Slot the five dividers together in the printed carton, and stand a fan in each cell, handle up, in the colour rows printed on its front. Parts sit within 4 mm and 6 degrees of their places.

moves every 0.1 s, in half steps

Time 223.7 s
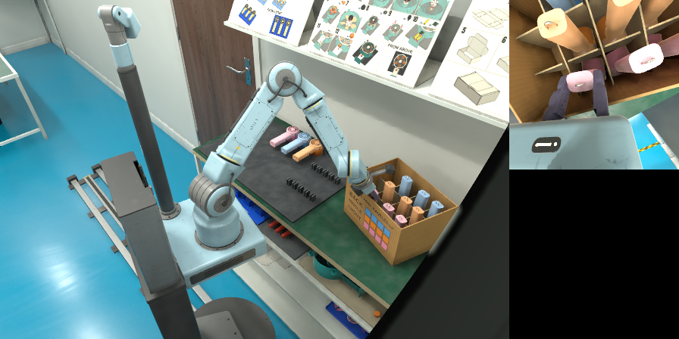C539 R586732492555583510522497402035e512628514

R500504500
hold
hold
R500502500500500500514
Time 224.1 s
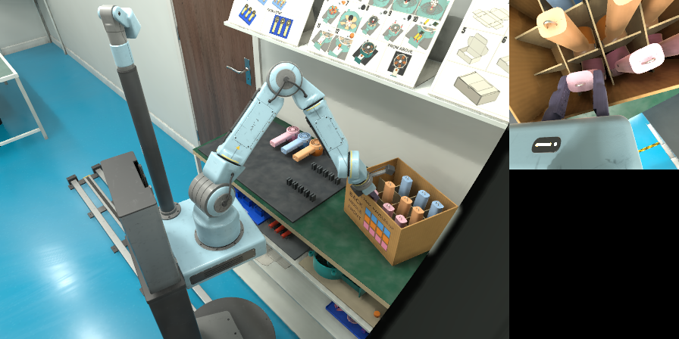C539 R586732492555583510522497402035e512628514

R500502500500500500506
hold
hold
hold
hold
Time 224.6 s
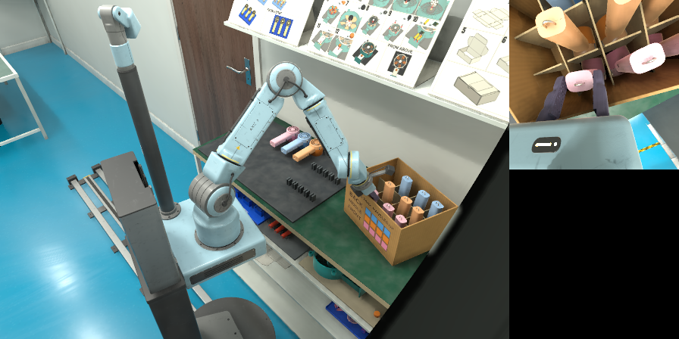C539 R586732492555583510522497402041e512629514

hold
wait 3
R495484498
R486466498
R480446504500494500500
